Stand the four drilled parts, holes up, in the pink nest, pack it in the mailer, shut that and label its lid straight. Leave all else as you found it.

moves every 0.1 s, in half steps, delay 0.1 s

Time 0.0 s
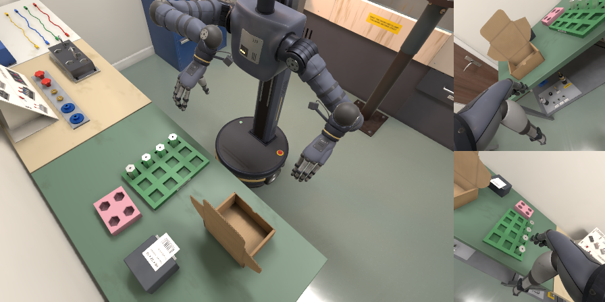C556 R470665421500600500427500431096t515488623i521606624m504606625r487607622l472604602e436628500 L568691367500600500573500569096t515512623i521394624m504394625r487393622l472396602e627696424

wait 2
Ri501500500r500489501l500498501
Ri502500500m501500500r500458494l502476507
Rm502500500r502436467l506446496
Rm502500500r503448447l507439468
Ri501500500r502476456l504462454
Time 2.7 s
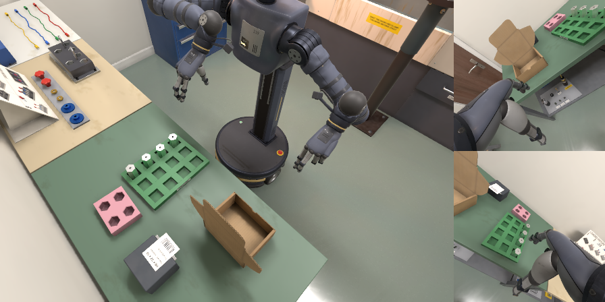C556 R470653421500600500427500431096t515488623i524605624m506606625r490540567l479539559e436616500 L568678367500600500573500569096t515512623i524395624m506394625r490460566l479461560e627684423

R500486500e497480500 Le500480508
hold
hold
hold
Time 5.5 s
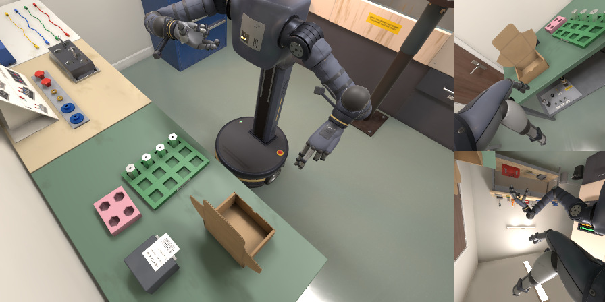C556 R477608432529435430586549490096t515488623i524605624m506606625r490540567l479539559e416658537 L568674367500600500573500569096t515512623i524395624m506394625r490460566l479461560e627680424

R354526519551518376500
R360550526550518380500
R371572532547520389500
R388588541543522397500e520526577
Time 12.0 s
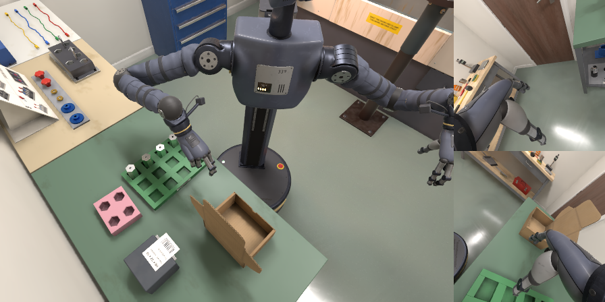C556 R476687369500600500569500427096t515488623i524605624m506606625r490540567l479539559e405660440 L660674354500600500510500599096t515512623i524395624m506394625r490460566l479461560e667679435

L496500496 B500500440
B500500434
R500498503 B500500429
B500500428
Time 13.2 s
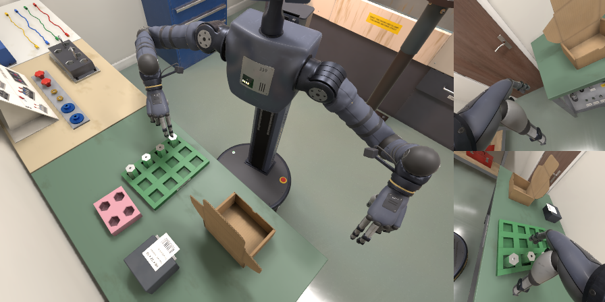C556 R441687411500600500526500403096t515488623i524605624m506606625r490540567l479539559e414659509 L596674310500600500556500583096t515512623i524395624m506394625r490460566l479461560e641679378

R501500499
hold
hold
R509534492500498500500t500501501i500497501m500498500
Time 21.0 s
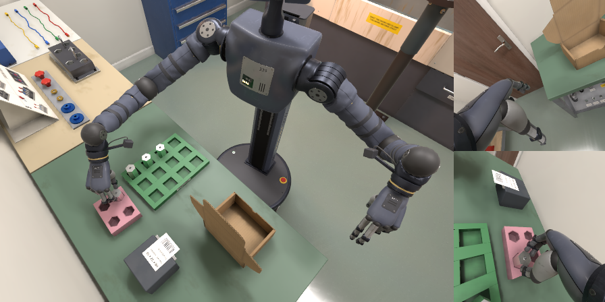C556 R400702346500600499503499400028t515525624i524570626m506567624r490543556l478542551e418674444 L595674310500600500557500582096t515512623i524395624m506394625r490460566l479461560e641679378

R530470559500514500500t500489500i500510500m500512501r500498503l501498502
R541488579500518500500i500508500m500510501r500499503l500499503
R546496588501520499500r500498507l500499504
R550502592501520499500l500499503
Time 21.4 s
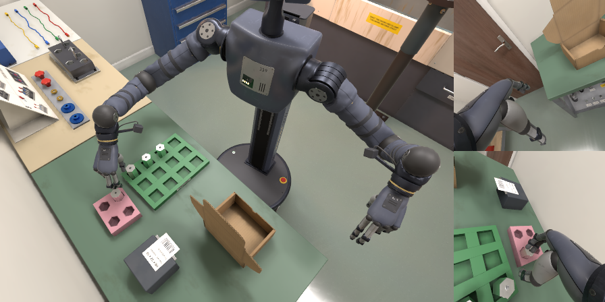C556 R408696360500600499491499400048t515516624i524579626m506578625r490542559l478541553e415676456 L595674310500600500557500582096t515512623i524395624m506394625r490460566l479461560e641679378

R550502592501520499500r500500504l501498504
R548502590501522499500r500500502
R544504582501520499500r500500502l501499503
R529516555501512499500
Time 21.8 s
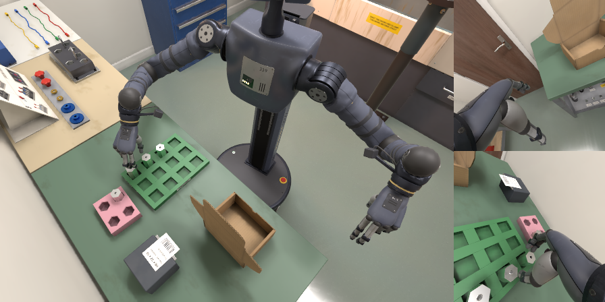C556 R418696379500600499476499403050t515514624i524579626m506579625r490541564l478539558e414679475 L595674310500600500557500582096t515512623i524395624m506394625r490460566l479461560e641679378

R512526525
R503520506501502499500
hold
hold
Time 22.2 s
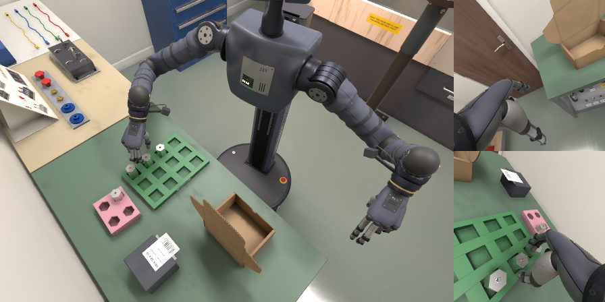C556 R421700385500600500472500404050t515514624i524579626m506579625r490541565l479538559e415679483 L595674310500600500557500582096t515512623i524395624m506394625r490460566l479461560e641679378

hold
R500514500t500509500i500491500m500492500
R501530499t500512500i500488500m500488500
R503534500t500512500i500487500m500488500
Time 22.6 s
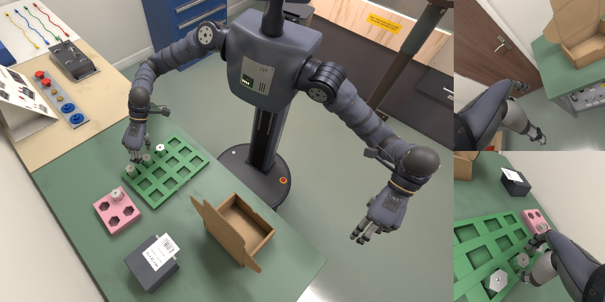C556 R421702385500600500472500404042t515518624i524575626m506575625r490541565l479538559e415680483 L595674310500600500557500582096t515512623i524395624m506394625r490460566l479461560e641679378

R501530501t500509500i500494500m500495500
R500518503t500498500i500498500m500499500
R499508501t501510497i499493497m500494497r500500499l500501499
Rt502522493i498486496m500487495r500500497l500501498
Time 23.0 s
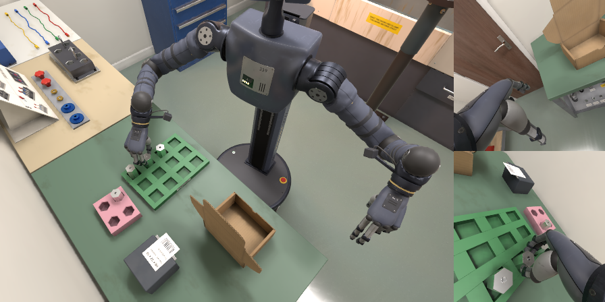C556 R421707385500600500472500404030t515524625i524569626m506569626r490541565l479539559e417682485 L595674310500600500557500582096t515512623i524395624m506394625r490460566l479461560e641679378

R500502500t503532488i498483494m500484493l501500497
Rr500500497l501501497
Rt503532488i498482495m499484494r500500497
Rl500500498
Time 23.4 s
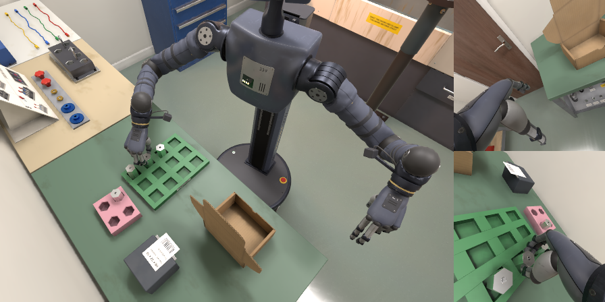C556 R421707384500600500472500404026t515526624i524567625m507567625r490541562l479540556e417682485 L595674310500600500557500582096t515512623i524395624m506394625r490460566l479461560e641679378

R501494501r500500497l500500498
R501468501
R499438499t504530489i497483494r500501497l500501498
R497424491500502500500t504528490i498484495m499486495l500501498
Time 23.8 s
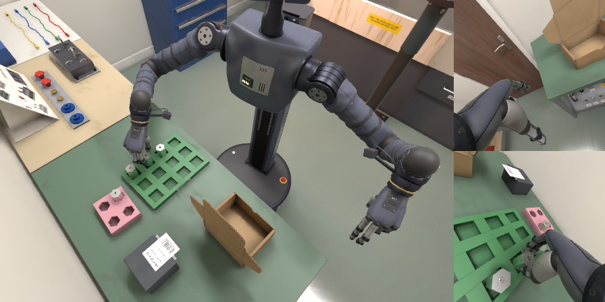C556 R421703385500600500472500404026t514526624i524567626m506567625r490541559l479540553e416681484 L595674310500600500557500582096t515512623i524395624m506394625r490460566l479461560e641679378

R494426479500506500500t504527491i498485495r499501498
R485448451500514500500t503526491i498486495m500488495r499501498l500501499
R477474426500520500500t503525492i498487496l500501499
R474492410501524501500t503524492r500501499
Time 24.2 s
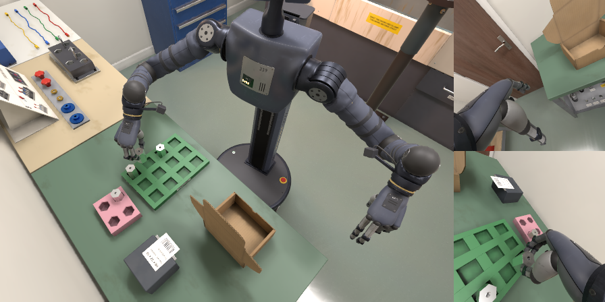C556 R419690377500600500465500407026t515526624i524567625m506567625r490542557l478541551e414678473 L595674310500600500557500582096t515512623i524395624m506394625r490460566l479461560e641679378

R471498404501526501500
R470498400499526501500
R470498400499526501500t502526491i498486496
R470500400499526501500t503528490i498485495m499487495
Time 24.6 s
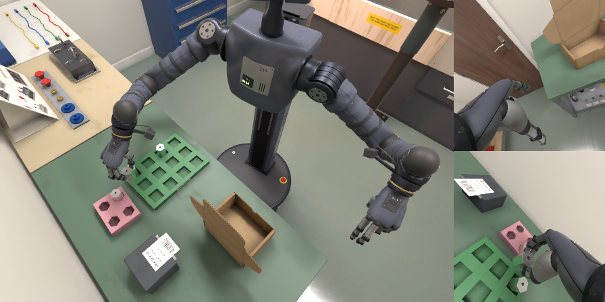C556 R412689356500600500447501415026t515525624i524567625m507567625r490543556l478542551e417677451 L595674310500600500557500582096t515512623i524395624m506394625r490460566l479461560e641679378

R470500400499528501500t503529490m499486495e529466408
R470500400499528501500
R468500404499526501500
R475510423499520501500
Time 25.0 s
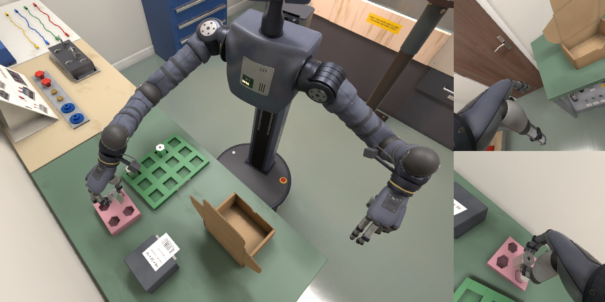C556 R406689334501600501431501427026t515525624i524567625m507567625r490543556l478542551e424669430 L595674310500600500557500582096t515512623i524395624m506394625r490460566l479461560e641680378

R482522446497514503500
R490538471497508503500
R495544491t503527491
R499532501
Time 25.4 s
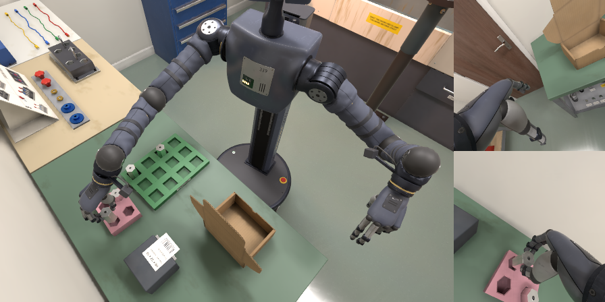C556 R403695323500600500425501434026t515525624i524567625m507567625r490543556l478542551e432664418 L596674310500600500557500582096t515512623i524395624m506394625r490460566l479461560e641680378

hold
hold
hold
R497512500500502500500
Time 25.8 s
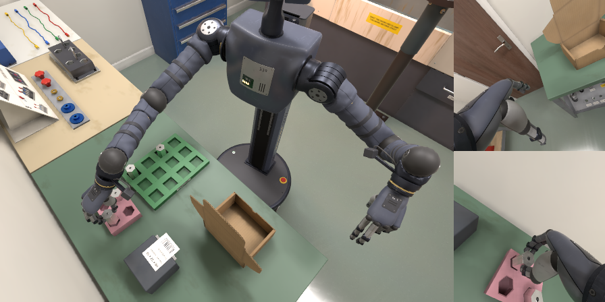C556 R403698324500600500425500434026t515525624i524566625m507566625r490543556l478542551e432666419 L595674310500600500557500582096t515512623i524395624m506394625r490460566l479461560e641680378

R497522500500504500500
R499528499
R501526499
R501526501
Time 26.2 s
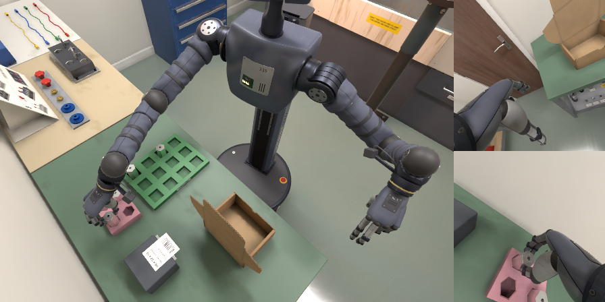C556 R402703323500600500424500435026t515525624i524566625m507566625r490543556l478542551e433667419 L595674310500600500557500582096t515512623i524395624m506394625r490460566l479461560e641680378

R499526501
R499516501
R500504500
hold
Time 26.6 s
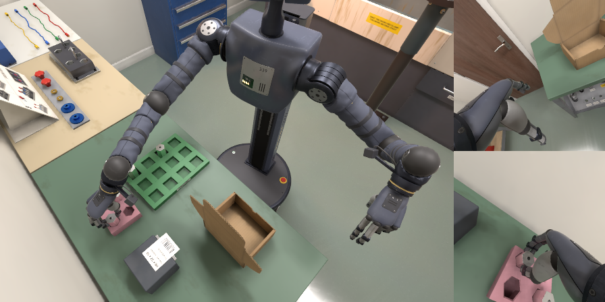C556 R402707323500600500424500435026t516525624i524566625m507566625r490543556l478542551e434669419 L595674310500600500557500582096t515512623i524395624m506394625r490460566l479461560e641680378

hold
R500498500t501514496i499493498m499493497
R500490500t501500500i500499500m500499500
R501464501t500499500i500501500m500501500
R503442509500498500500t500498500i500503500m500503500
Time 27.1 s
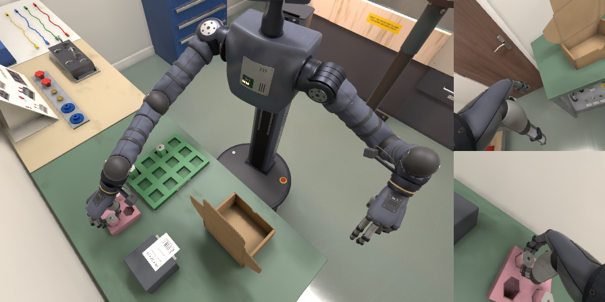C556 R402706323500600500424500435029t516523624i524567625m507567625r490543556l478542551e434669419 L595674310500600500557500582096t515512623i524395624m506394625r490460566l479461560e641680378

R513450534500492500500t500498500i500504500m500504500e471502530
R526470563500486500500t500493500i500508500m500508500r500499502l500499501e458526561
R534490586501482499500t500491500i500510500m500510500r500497503l501497503e457542580
R539498595501480499500t499493500r500498506l500499504e463544589
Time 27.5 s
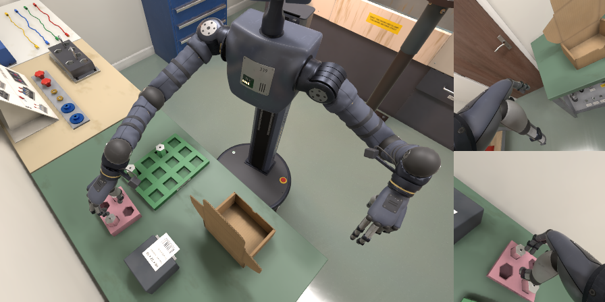C556 R406696333499600499429499430039t516519624i524574626m507573626r490542557l478541551e428670426 L596674310500600500557500582096t515512623i524395624m506394625r490460566l479461560e641679378

R542502598501478499500i499504500r500499504l500499503e465536592
R542502598501476499500t500499500r500500503l500501504
R542502598501478499500r500500502l501499504
R542502598501478499500r500500502l501499504
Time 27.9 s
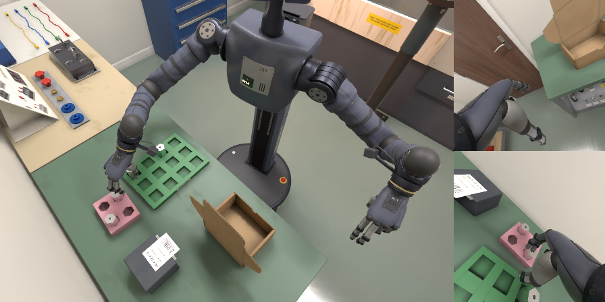C556 R415696354499600499441499419050t515514624i524579626m507579625r490540562l478540556e420678446 L595674310500600500557500582096t515512623i524395624m506394625r490460566l479461560e641679378

R542502598501478499500r500500502
R542500598501478499500r500500502
R542500598503478497500r500500502
R542502598503478497500
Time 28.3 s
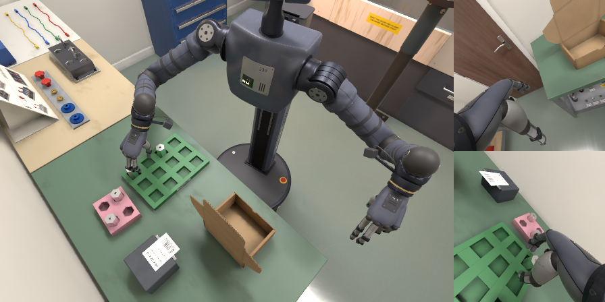C556 R424696375499600499455499411050t515514624i523579626m507579625r490540565l479539559e416681466 L595674310500600500557500582096t515512623i524395624m506394625r490460566l479461560e641679378

R539502595501478499500
R536506589501480499500
R525518559501486499500
R510526526
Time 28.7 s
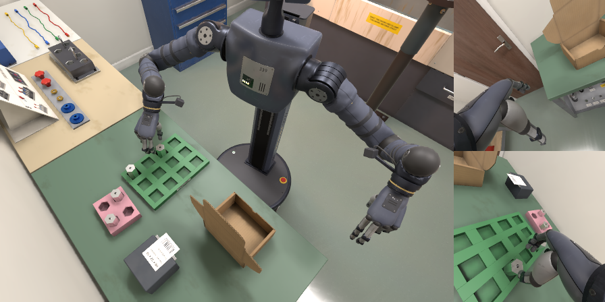C556 R431697393499600499468499405050t515514624i523579626m507579625r490540566l479539559e415677488 L595674310500600500557500582096t515512623i524395624m506394625r490460566l479461560e641679378

R503520506501498499500
hold
hold
hold
